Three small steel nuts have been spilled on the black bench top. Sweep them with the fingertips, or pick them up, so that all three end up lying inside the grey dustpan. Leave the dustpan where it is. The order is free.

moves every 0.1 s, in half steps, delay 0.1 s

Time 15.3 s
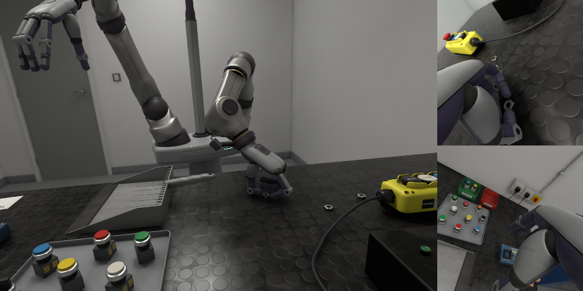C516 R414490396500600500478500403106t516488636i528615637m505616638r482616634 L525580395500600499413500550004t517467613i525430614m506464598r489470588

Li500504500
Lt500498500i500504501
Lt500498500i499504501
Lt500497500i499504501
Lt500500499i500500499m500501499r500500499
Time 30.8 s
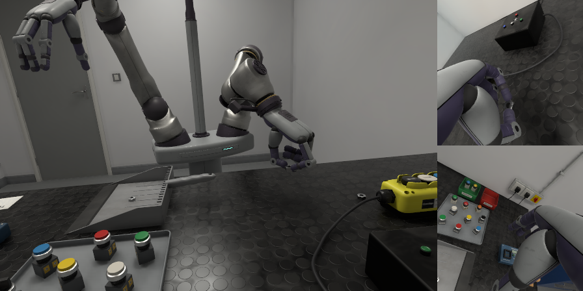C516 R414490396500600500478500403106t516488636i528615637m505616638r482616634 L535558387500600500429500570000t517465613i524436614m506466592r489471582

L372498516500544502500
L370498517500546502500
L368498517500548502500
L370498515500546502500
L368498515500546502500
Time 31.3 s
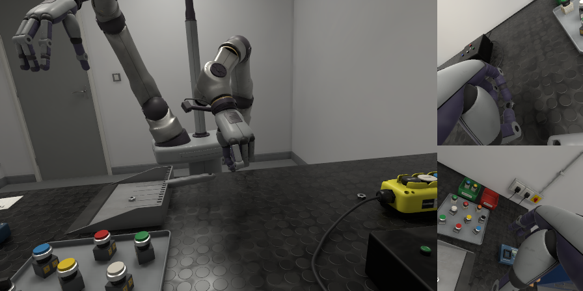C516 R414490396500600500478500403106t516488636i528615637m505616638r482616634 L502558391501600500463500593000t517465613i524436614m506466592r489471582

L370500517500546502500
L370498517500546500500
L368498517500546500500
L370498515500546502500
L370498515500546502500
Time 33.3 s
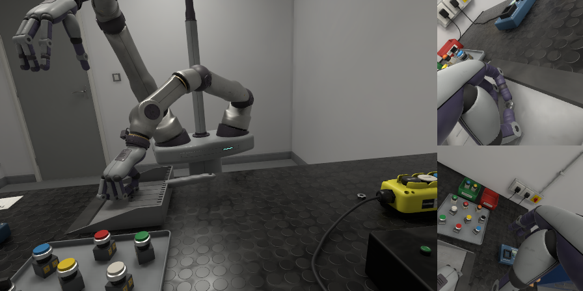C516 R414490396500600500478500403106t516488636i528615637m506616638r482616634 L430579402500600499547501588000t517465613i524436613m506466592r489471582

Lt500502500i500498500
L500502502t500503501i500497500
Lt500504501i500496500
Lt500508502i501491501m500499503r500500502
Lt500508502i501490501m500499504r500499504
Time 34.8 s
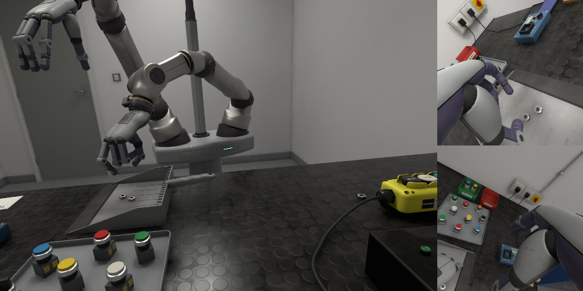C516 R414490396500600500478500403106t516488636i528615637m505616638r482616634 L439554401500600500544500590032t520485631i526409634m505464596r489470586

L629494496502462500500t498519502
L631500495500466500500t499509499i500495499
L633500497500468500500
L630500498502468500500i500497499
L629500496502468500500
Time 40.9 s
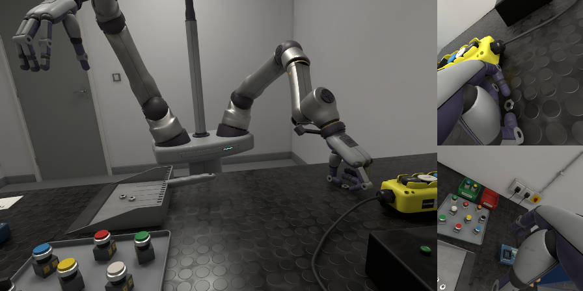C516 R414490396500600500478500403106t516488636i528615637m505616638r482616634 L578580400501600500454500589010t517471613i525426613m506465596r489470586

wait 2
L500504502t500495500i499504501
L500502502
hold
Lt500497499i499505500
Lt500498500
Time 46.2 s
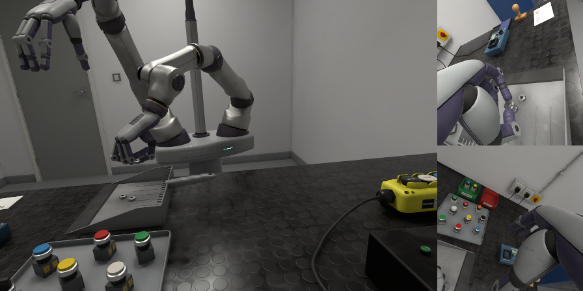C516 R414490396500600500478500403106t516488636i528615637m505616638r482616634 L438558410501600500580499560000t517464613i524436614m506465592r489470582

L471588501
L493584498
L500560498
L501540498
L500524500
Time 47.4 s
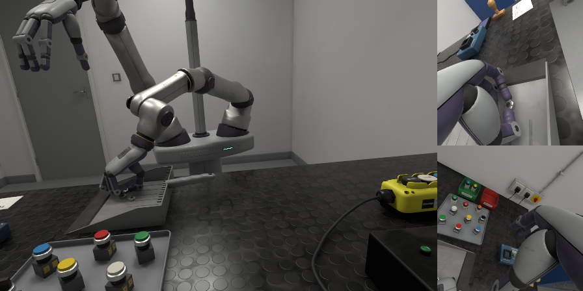C516 R414490396500600500478500403106t516488636i528615637m505616638r482616634 L428579410500600500585500552000t517464613i524436613m506465592r489470582

L500502500t500503500i500497500
Lt500504500i500496500
Lt500508501i501491501m500499502r500500502
Lt500508501i501490501m500499504r500499504
Lt500507501i501491502m500499505r500499505
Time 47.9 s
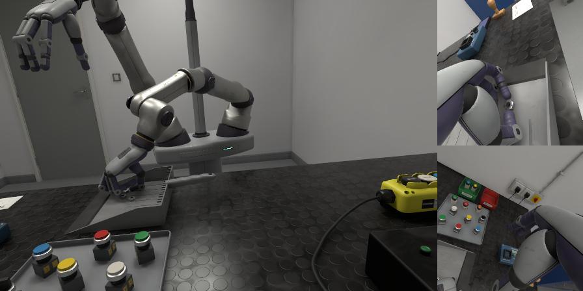C516 R414490396500600500478500403106t516488636i528615637m506616638r482616634 L429579410500600500585500552004t517469613i525431613m506465593r489470583

L500498500i500494501m500499504
L501488504t500500499i500498501r500499503
L503470505t500498499i500501500m500499500r500500499
L502436501m500501497r500501497
L500408500t500499500i500502500
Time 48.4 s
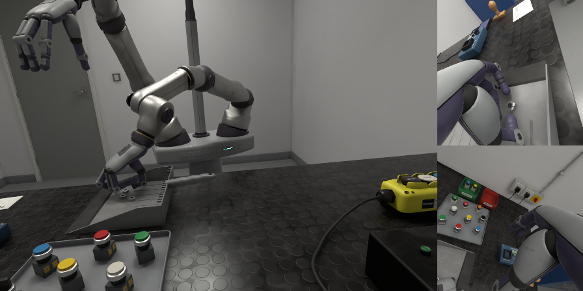C516 R414490396500600500478500403106t516488636i528615637m506616638r482616634 L429576411500600500585500552013t517473614i525423614m506464598r489469588

L503388505t500502504i500498506m500501498r500501499
L510378516t500510514i500490514m500500502r500500502
L523392542500500500500t500514516i501485517m500499503r500499503
L537420565t500514513m500499503r500499503
L549448580i501493506
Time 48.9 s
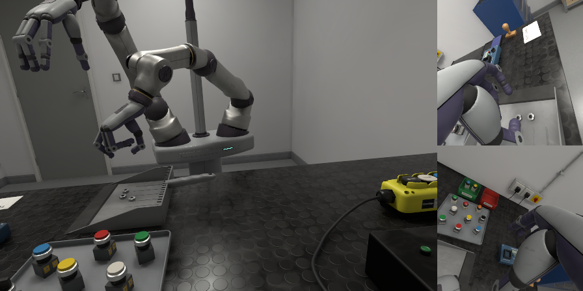C516 R414490396500600500478500403106t516488636i528615637m505616638r482616634 L431548415500600500585500552024t517481625i526416627m506465597r489470587

L550474584
L540490568
L526496545
L514500521
hold
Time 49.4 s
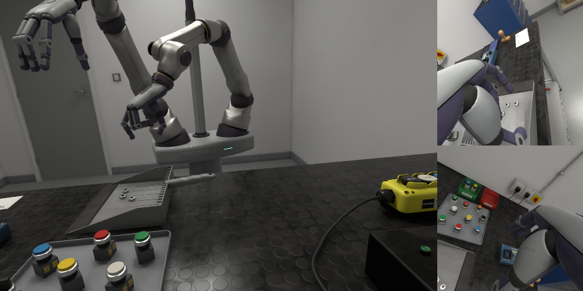C516 R414490396500600500478500403106t516488636i528615637m506616638r482616634 L443540433500600499585501552036t517489631i526409633m506464598r489470588

L500502500
hold
hold
hold
hold
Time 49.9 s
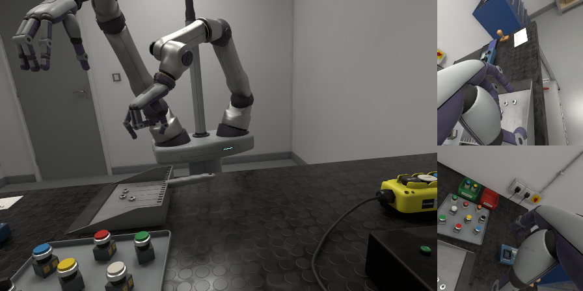C516 R414490396500600500478500403106t516488636i528615637m506616638r482616634 L443540434500600500585500552037t517489631i526409633m505464598r489469588

hold
hold
hold
hold
hold
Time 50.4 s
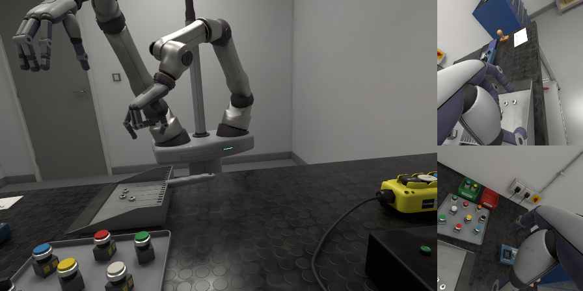C516 R414490396500600500478500403106t516488636i528615637m506616638r482616634 L443540434500600500585500552037t517489631i526409633m505464598r489469588

done
